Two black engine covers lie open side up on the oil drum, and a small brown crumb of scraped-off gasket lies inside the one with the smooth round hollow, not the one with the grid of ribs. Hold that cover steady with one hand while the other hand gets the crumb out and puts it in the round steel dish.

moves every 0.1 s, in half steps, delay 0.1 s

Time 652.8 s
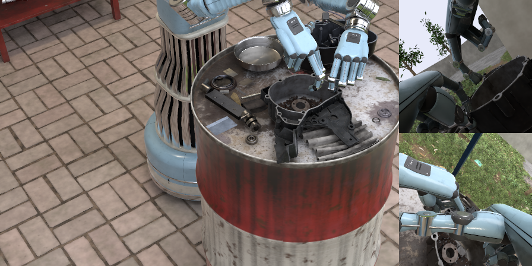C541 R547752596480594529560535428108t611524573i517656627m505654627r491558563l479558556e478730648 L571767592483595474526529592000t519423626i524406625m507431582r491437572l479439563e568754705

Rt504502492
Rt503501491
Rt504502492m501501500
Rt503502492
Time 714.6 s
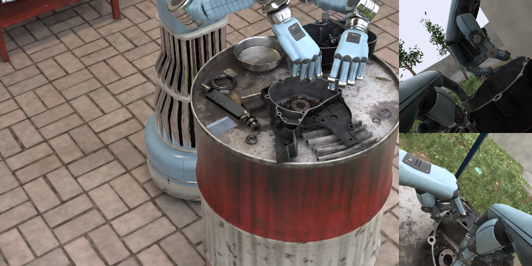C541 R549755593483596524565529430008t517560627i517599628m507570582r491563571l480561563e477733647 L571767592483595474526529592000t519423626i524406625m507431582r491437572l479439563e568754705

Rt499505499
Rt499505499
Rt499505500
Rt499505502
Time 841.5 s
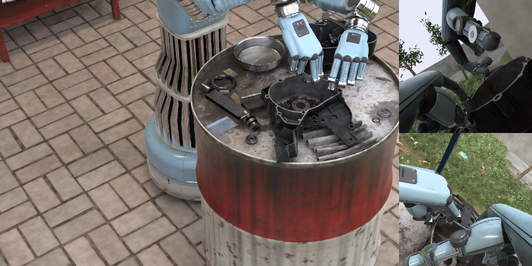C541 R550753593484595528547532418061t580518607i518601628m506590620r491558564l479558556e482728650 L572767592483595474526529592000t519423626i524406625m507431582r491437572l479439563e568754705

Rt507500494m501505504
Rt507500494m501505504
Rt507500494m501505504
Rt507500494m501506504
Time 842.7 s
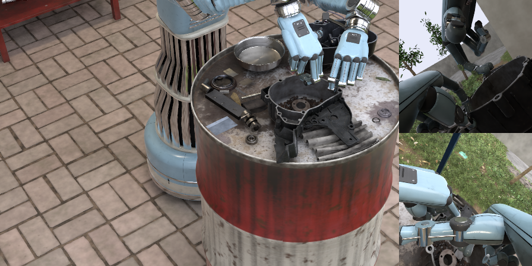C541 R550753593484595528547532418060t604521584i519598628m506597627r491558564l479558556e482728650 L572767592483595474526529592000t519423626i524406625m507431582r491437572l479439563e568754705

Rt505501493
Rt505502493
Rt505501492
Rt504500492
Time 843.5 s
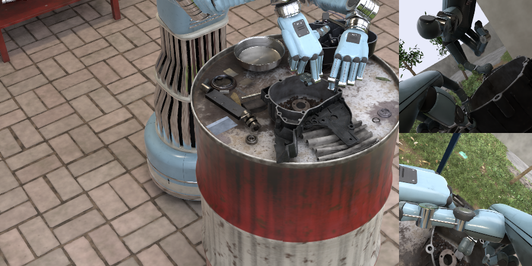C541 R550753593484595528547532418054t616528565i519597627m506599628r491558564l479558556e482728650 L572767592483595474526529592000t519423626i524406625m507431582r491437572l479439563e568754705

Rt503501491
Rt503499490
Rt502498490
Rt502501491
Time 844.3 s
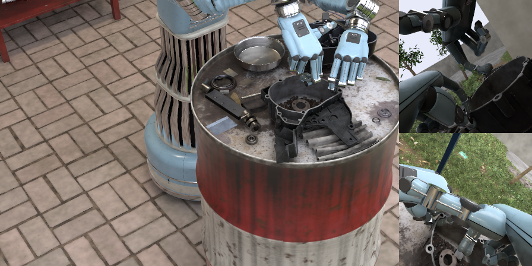C541 R550753593484595528547532418046t623535544i519597627m506599628r491558564l479558556e482728650 L572767592483595474526529592000t519423626i524406625m507431582r491437572l479439563e568754705

Rt500501496
Rt500500498
Rt500498499
Rt500496499
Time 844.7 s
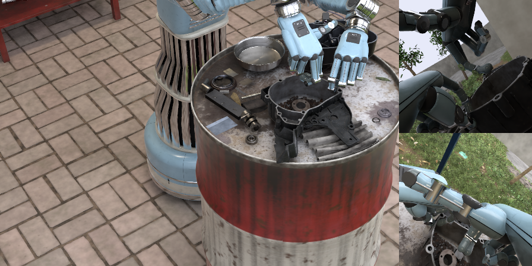C541 R550753593484595528547532418045t624536540i519597627m506599628r491558564l479558556e482728650 L572767592483595474526529592000t519423626i524406625m507431582r491437572l479439563e568754705

hold
Rt499496499
Rt500496499
Rt499496499
Rm500499500l502500500
Rt500499500
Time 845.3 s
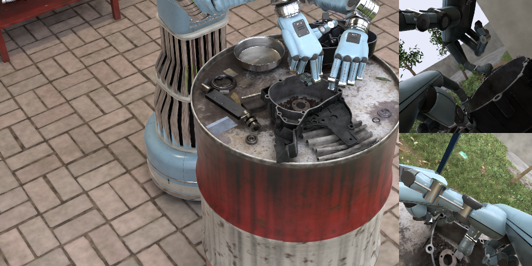C541 R550753593484595528547532418046t624535540i518597627m505599628r491558564l480558556e482728650 L572767592483595474526529592000t519423626i524406625m507431582r491437572l479439563e568754705

Rt500498499
hold
Rt500499500
hold
Rt500499500
Rt500499500i500501500
Rt500499500
Rt500499500
Rt500500499i500501500
Rt500500499
hold
Rt500499500i500501500
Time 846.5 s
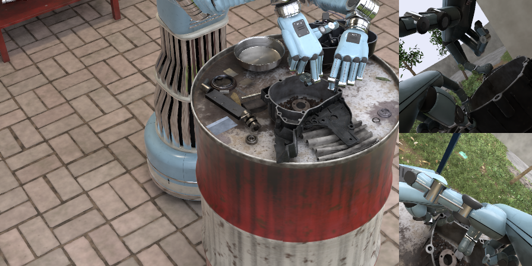C541 R550753593484595528547532418040t624541541i519596627m505599628r491558564l480558556e482728650 L572767592483595474526529592000t519423626i524406625m507431582r491437572l479439563e568754705

hold
Rt500499500
Ri500501500
hold
hold
Ri500501500
hold
hold
hold
hold
hold
hold
hold
hold
Ri500501500
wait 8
Rt499496499i502506501m501499499l501500500
hold
hold
Rt499500500i503502500m500499500
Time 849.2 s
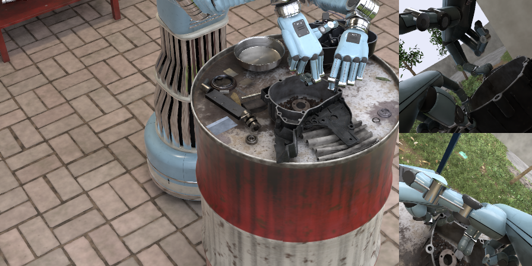C541 R550753593484595528547532418045t624538540i521601628m506598627r491558563l479558556e482728650 L572767592483595474526529592000t519423626i524406625m507431582r491437572l479439563e568754705

hold
hold
Rt500498500i501499500
hold
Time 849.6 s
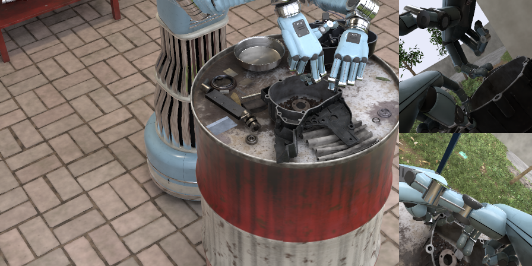C541 R550753593484595528547532418044t623539541i524601627m506598627r491558563l479558556e482728650 L572767592483595474526529592000t519423626i524406625m507431582r491437572l479439563e568754705

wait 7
Rt489492532i493505500m500472459r500505508l501503507
Rt468487559i492506500m501471454
Rt439487572i493504500
Rt414496556i497499500
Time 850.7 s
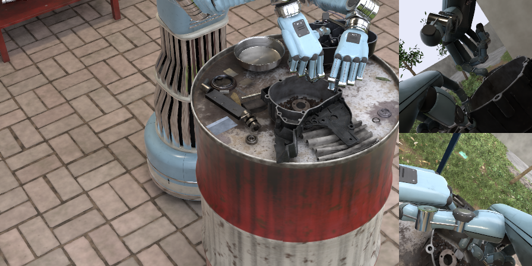C541 R550753593484595528547532418046t581525608i517606627m507569582r491563571l480561563e482728650 L572767592483595474526529592000t519423626i524406625m507431582r491437572l479439563e568754705

Rt422503529i500496500
Rt450506509i500495500
Rt480502500i501495500
Rt495505501i500496500
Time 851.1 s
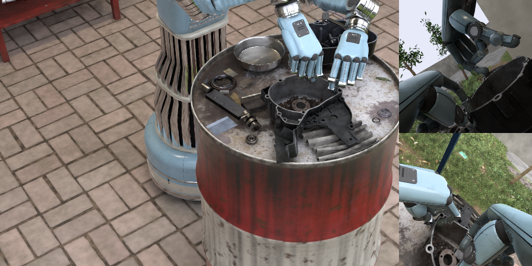C541 R550753593484595528547532418040t517528626i517602628m507568581r491563571l479561563e482728650 L572767592483595474526529592000t519423626i524406625m507431582r491437572l479439563e568754705

Rt499507502
Rt500509500i500498500
Rt500506499
hold
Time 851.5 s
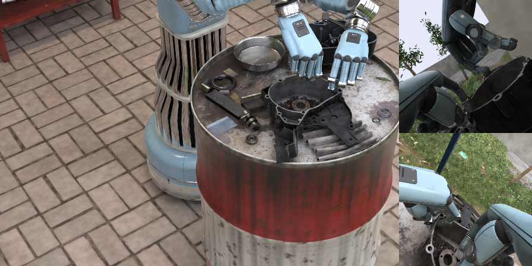C541 R550753593484595528547532418032t516536627i517600628m507568581r491563571l479561563e482728650 L572767592483595474526529592000t519423626i524406625m507431582r491437572l479439563e568754705

hold
Rt500505501
hold
Rt500505501
Rt500504500
Rt499504500
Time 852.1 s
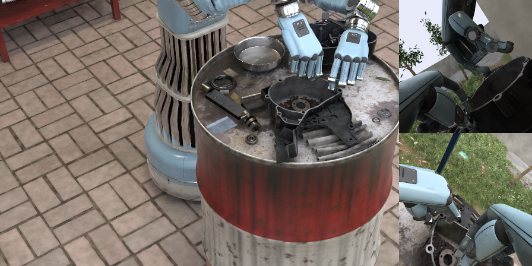C541 R550753593484595528547532418027t517541628i517600628m507569581r491563571l479561563e482728650 L572767592483595474526529592000t519423626i524406625m507431582r491437572l479439563e568754705

Rt499504500
Rt499505500
hold
Rt500505500
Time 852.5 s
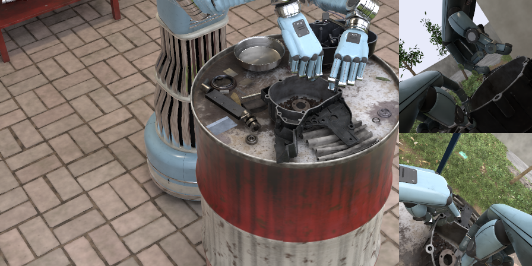C541 R550753593484595528547532418023t516545628i517600628m507569581r491563571l479561563e482728650 L572767592483595474526529592000t519423626i524406625m507431582r491437572l479439563e568754705

Rt500505500
Rt500505500
Rt499505500
Rt499505500
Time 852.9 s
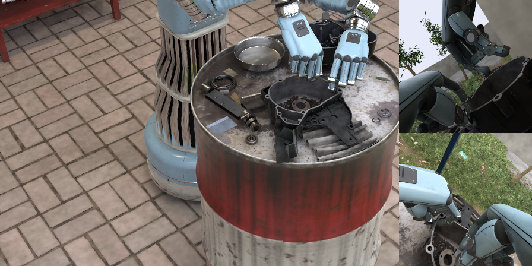C541 R550753593484595528547532418018t517550628i517600628m507569581r491563571l479561563e482728650 L572767592483595474526529592000t519423626i524406625m507431582r491437572l479439563e568754705

Rt499505500
Rt499505500
hold
Rt499504500
Rt499504499
Rt499501500i500497499
Rt499506500i501490497m500499497r500500497l501500497
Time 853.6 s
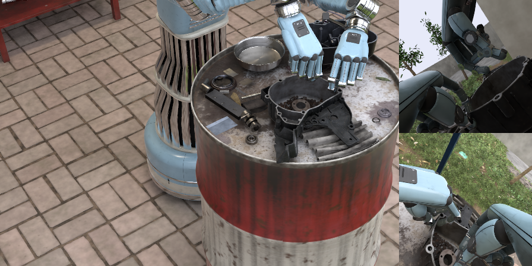C541 R550753593484595528547532418012t517556628i517599628m507570581r491563571l479561563e482728650 L572767592483595474526529592000t519423626i524406625m507431582r491437572l479439563e568754705

Rt499505500i500499500m500499500r499500500l501500500
Rt499503499r500500501
Rt499502499
Rt499502499r500500501
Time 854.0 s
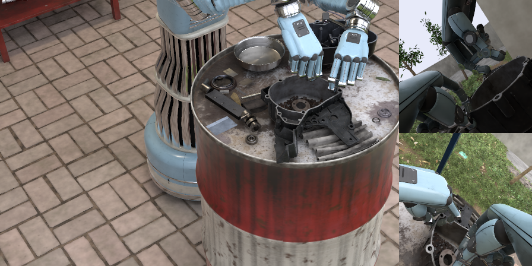C541 R550753593484595528547532418009t517558627i518598627m507570581r491563572l480561563e482728650 L572767592483595474526529592000t519423626i524406625m507431582r491437572l479439563e568754705

Rt499505499
Rt499505499
Rt499505499
Rt499505499
Rt499505499
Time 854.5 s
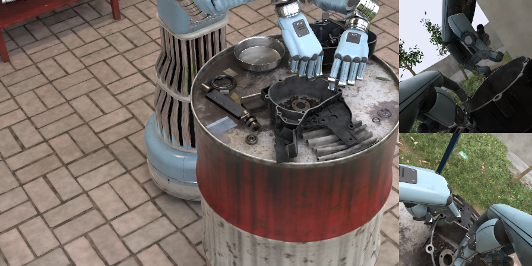C541 R550753593484595528547532418004t517564627i518598628m507570581r491563572l480561563e482728650 L572767592483595474526529592000t519423626i524406625m507431582r491437572l479439563e568754705

Rt499505502
Rt499505500m499498501r499497500l501498499
Rt504491503m498503507r499498494l500499495
Rt506480502m498504507
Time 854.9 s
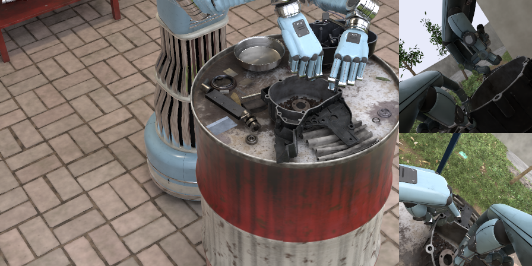C541 R550753593484595528547532418000t518572628i518598628m506568582r490562572l480560563e482728650 L572767592483595474526529592000t519423626i524406625m507431582r491437572l479439563e568754705

Rt506483503m498504507r500499494l501499495
Rt507483501m499504507r500498495
Rt507483500m499505507l502498498
Rt507483499m500505507
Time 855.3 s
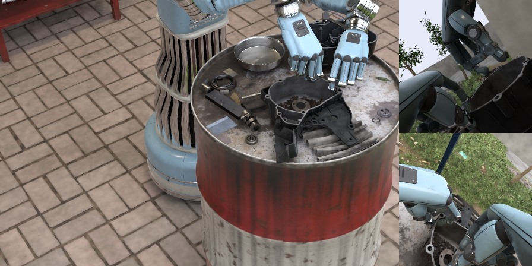C541 R550753593484595528547532418020t526549631i518601628m505570590r491559564l479559557e482728650 L572767592483595474526529592000t519423626i524406625m507431582r491437572l479439563e568754705

Rt507483498m500505507
Rt507483496m500505507
Rt508487496m500506507
Rt508487495m500506507
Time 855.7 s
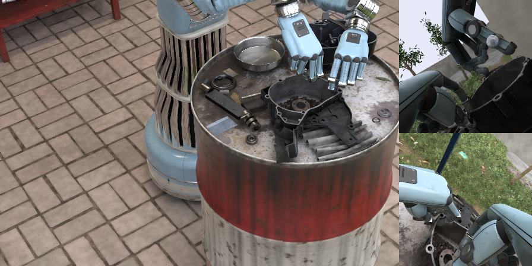C541 R550753593484595528547532418043t535528628i518602628m505573597r491558563l479558556e482728650 L572767592483595474526529592000t519423626i524406625m507431582r491437572l479439563e568754705

Rt508489495m500506507
Rt508491495m500507507
Rt508495496m500507507
Rt509499497m500508507
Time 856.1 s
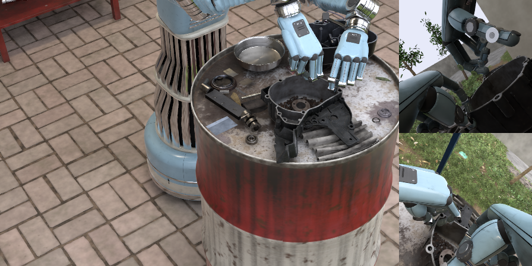C541 R550753593484595528547532418058t545515622i518600628m506579605r491558563l479558556e482728650 L572767592483595474526529592000t519423626i524406625m507431582r491437572l479439563e568754705

Rt509500497m500508506
Rt509499497m500506505
Rt508498496m500505505
Rt508499496m500504505
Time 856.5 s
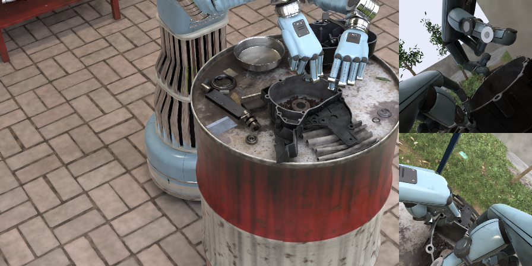C541 R550753593484595528547532418061t558515618i518601628m505585612r491558563l479558556e482728650 L572767592483595474526529592000t519423626i524406625m507431582r491437572l479439563e568754705

Rt508500496m500504505
Rt508501497m501504505
Rt508500496m501504504
Rt508499495m501504504
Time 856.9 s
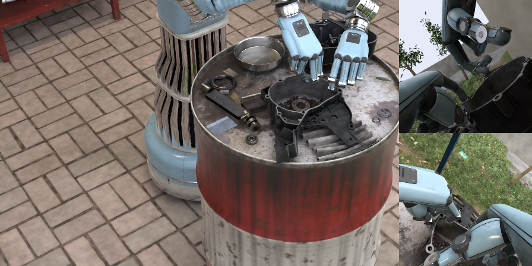C541 R550753593484595528547532418063t568515614i519601628m506588617r491558563l479558556e482728650 L572767592483595474526529592000t519423626i524406625m507431582r491437572l479439563e568754705

Rt508501495m501505504
Rt508501496m501505504
Rt508500495m501505504
Rt508500494m501504504
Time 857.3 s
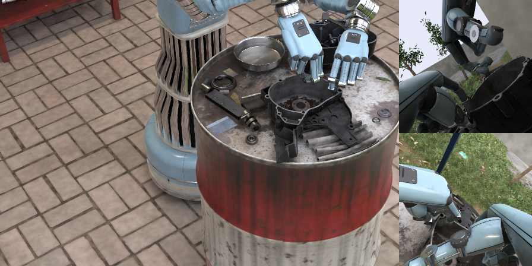C541 R550753593484595528547532418063t577516609i519601628m506589620r491558563l479558556e482728650 L572767592483595474526529592000t519423626i524406625m507431582r491437572l479439563e568754705

Rt507500494m501504504
Rt508502495m501505504
Rt507502494m501505504
Rt507500494
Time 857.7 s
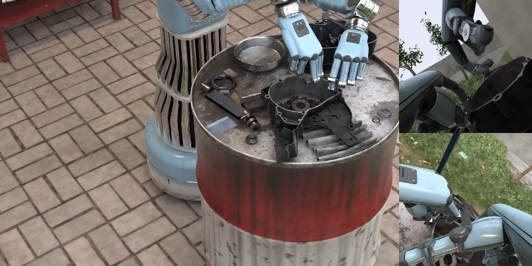C541 R550753593484595528547532418060t587519603i519601628m506591623r491558563l479558556e482728650 L572767592483595474526529592000t519423626i524406625m507431582r491437572l479439563e568754705

Rt506498493
Rt507500493
Rt506501493
Rt506501493
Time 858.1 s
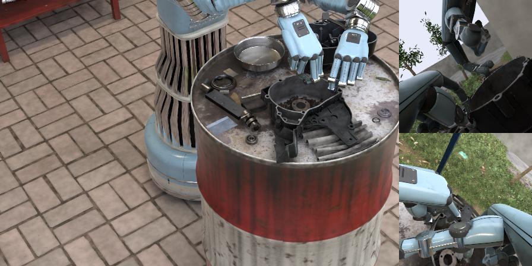C541 R550753593484595528547532418061t595519594i519601628m506592625r491558563l479558556e482728650 L572767592483595474526529592000t519423626i524406625m507431582r491437572l479439563e568754705

Rt506502493
Rt506501493
Rt505499492
Rt505499492
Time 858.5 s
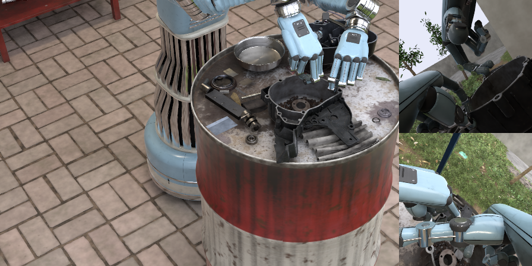C541 R550753593484595528547532418060t604520584i519601628m506592625r491558563l479558556e482728650 L572767592483595474526529592000t519423626i524406625m507431582r491437572l479439563e568754705

Rt505502492
Rt505503493
Rt505503493
Rt505502492
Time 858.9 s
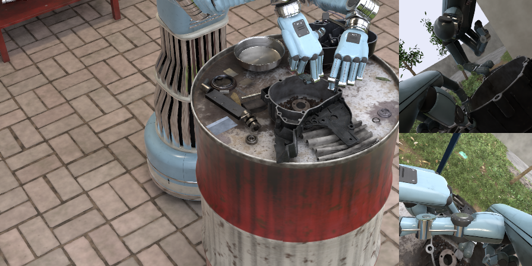C541 R550753593484595528547532418058t609522576i519601628m506592625r491558563l479558556e482728650 L572767592483595474526529592000t519423626i524406625m507431582r491437572l479439563e568754705

Rt504501492
Rt504502492
Rt504503492
Rt504503492
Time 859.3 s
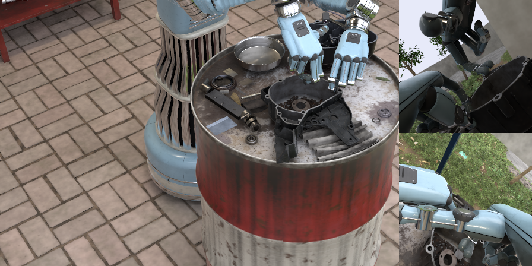C541 R550753593484595528547532418056t615524566i519601628m506592625r491558563l480558556e482728650 L572767592483595474526529592000t519423626i524406625m507431582r491437572l479439563e568754705

Rt504503492
Rt503504492
Rt503502491
Rt502499490
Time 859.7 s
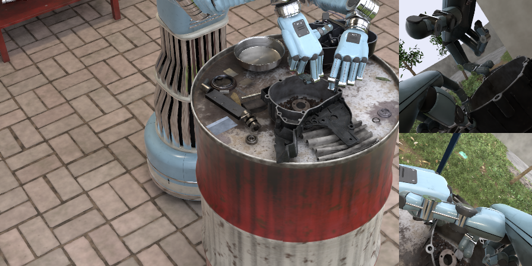C541 R550753593484595528547532418050t620530556i519601628m506592625r491558563l480558556e482728650 L572767592483595474526529592000t519423626i524406625m507431582r491437572l479439563e568754705

Rt502501491
Rt502502491
Rt502503491
Rt502504493
